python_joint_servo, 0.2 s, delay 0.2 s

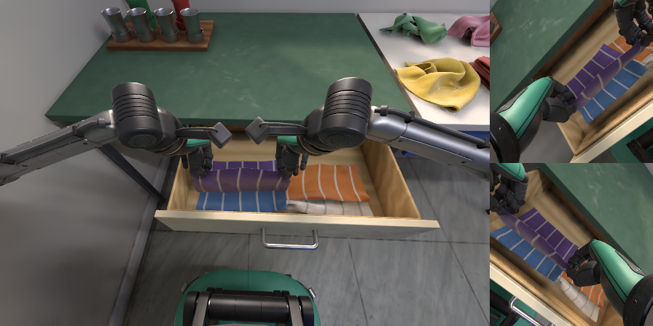R joints 73 47 -67 132 55 -92 67, 404 -75 773, -31 0 -95, 94 17 -31, 0, tips 16 46 121, 20 56 125, 4 54 124, -12 50 122, -27 52 109. L joints 65 55 -61 135 55 -90 61, 403 114 765, -31 0 -95, -94 17 30, 0, tips 17 -48 121, 22 -59 126, 4 -55 124, -12 -52 122, -28 -54 109. Torso joints 134. Base. Camera 198 3 1152, 52 3 -85, 4 -100 -1
right.servo_j([1.275, 0.828, -1.175, 2.308, 0.964, -1.611, 1.175])
right.gripper.move(0.000)
right.move_thumb(0.016, 0.046, 0.121)
right.move_index(0.020, 0.056, 0.125)
right.move_middle(0.004, 0.054, 0.124)
right.move_ring(-0.012, 0.050, 0.122)
right.move_little(-0.027, 0.052, 0.109)
left.servo_j([1.139, 0.959, -1.056, 2.355, 0.952, -1.567, 1.072])
left.gripper.move(0.000)
left.move_thumb(0.017, -0.048, 0.121)
left.move_index(0.022, -0.059, 0.126)
left.move_middle(0.004, -0.055, 0.124)
left.move_ring(-0.012, -0.052, 0.122)
left.move_little(-0.028, -0.054, 0.109)
torso.move(0.134)
base.move(0.000, 0.000, 0.000)

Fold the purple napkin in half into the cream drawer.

right.servo_j([1.264, 0.832, -1.184, 2.312, 0.949, -1.603, 1.178])
right.move_thumb(0.017, 0.058, 0.115)
right.move_index(0.020, 0.044, 0.120)
right.move_middle(0.005, 0.050, 0.122)
left.servo_j([1.123, 0.965, -1.065, 2.356, 0.933, -1.552, 1.072])
left.move_thumb(0.018, -0.061, 0.115)
left.move_index(0.020, -0.047, 0.121)
left.move_middle(0.004, -0.051, 0.122)
